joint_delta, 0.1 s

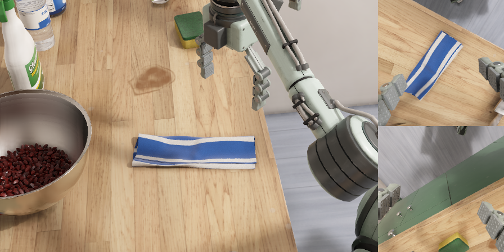R joints 126 14 -87 78 123 -107 70, 481 19 1060, 0 0 -100, 0 100 0, 116. L joints -12 126 40 95 129 -107 112, 429 354 1063, 0 0 -100, -99 11 0, 110. Torso joints 231. Camera -78 1001 1771, 50 -52 -69, -76 -65 -6

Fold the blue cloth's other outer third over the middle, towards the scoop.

done
